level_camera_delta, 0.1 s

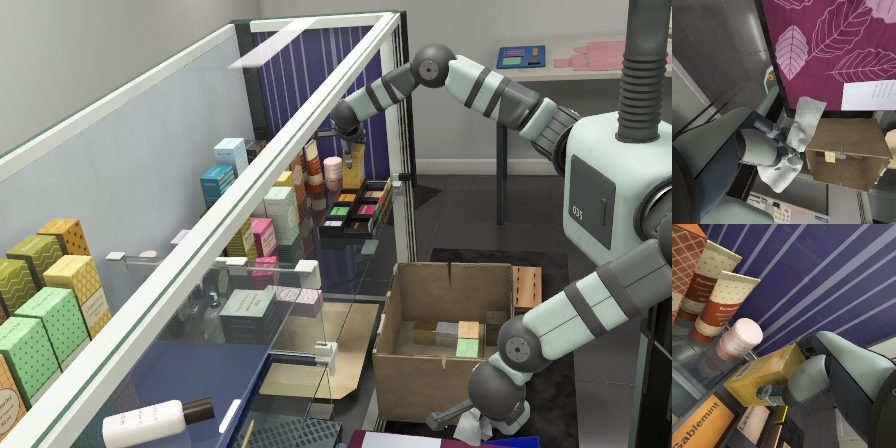R -33 673 1641, -1 99 16, 18 -16 97, 46, tips 15 8 104, 17 67 105, 3 66 106, -11 66 102. L 143 733 782, -22 36 91, -60 -78 17, 0, tips 10 -36 104, 19 -41 105, 3 -42 107, -10 -38 102. Base. Camera 1093, -5 46 88, 99 11 0

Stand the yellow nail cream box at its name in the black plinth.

R497502503494500496485t500535491i500479496m500489497r500497499 L500500500500500500500t507473485i497518491m502513493r500500500 B500500500
